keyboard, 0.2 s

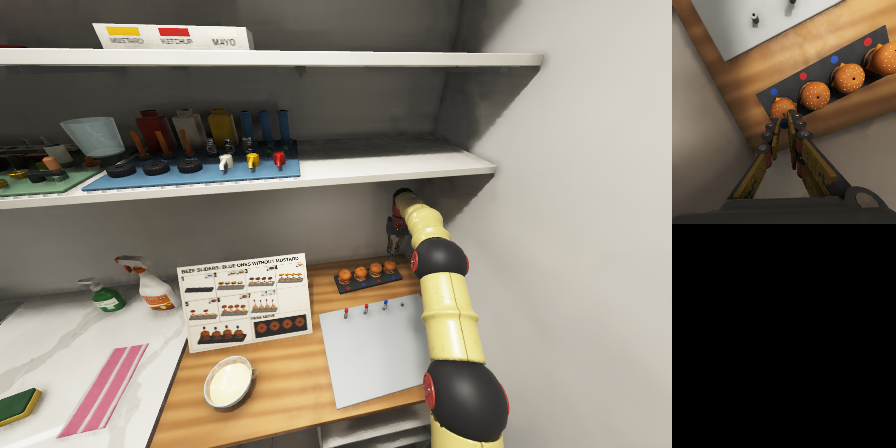R 254 687 752, -2 100 -2, -99 -2 15, 11. Base. Camera 807, 0 57 82, 100 0 0

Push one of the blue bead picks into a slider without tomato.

> f5 s1 x4
